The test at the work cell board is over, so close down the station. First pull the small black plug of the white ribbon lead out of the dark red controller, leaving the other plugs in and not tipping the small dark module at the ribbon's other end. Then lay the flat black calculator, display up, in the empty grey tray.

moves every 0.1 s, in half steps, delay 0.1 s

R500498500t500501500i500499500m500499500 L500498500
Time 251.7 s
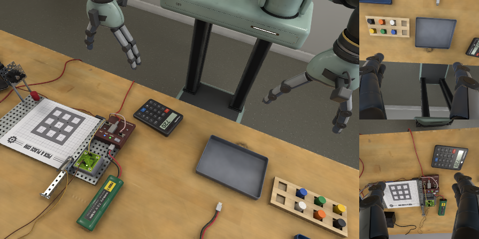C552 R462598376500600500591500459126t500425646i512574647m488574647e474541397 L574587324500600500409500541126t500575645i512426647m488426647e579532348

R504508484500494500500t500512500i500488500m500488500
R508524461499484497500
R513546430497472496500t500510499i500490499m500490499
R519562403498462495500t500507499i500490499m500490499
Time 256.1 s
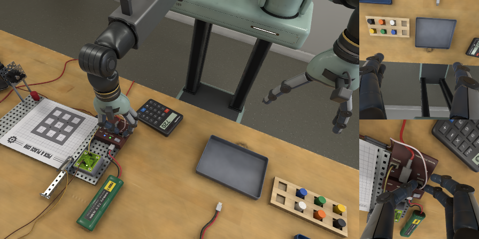C552 R468640342507600498599494508017t500489646i512529647m488516647e473576367 L574587324500600500409500541126t500575645i512426647m488426647e579532348

R500500500
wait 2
Rt500503500m500492500
Rt500504499
hold
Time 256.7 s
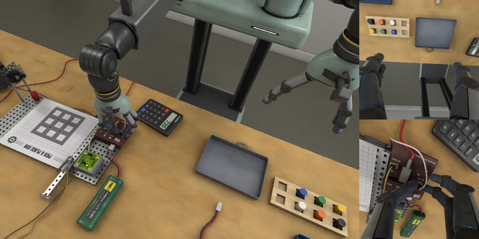C552 R468640342507600497599494508014t500490646i512529647m488513647e473577367 L574587324500600500409500541126t500575645i512426647m488426647e579532348

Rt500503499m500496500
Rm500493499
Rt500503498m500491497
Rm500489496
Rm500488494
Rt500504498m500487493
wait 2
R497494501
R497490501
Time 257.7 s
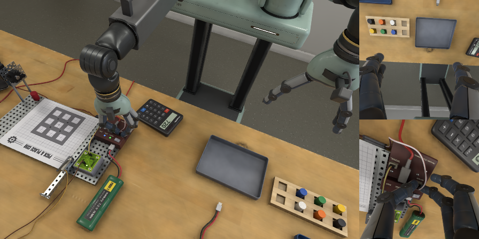C552 R468640342507600498599493508012t500490645i512529647m488508646e474577367 L574587324500600500409500541126t500575645i512426647m488426647e579532348

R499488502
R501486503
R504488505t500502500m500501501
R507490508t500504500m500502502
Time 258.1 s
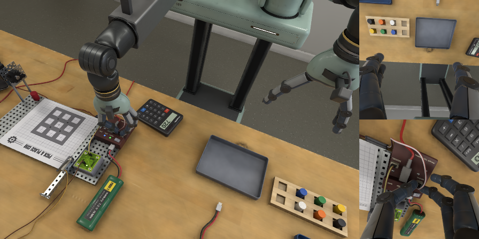C552 R468639342507600497599494508012t500489646i512529647m488507646e474576367 L574587324500600500409500541126t500575645i512426647m488426647e579532348

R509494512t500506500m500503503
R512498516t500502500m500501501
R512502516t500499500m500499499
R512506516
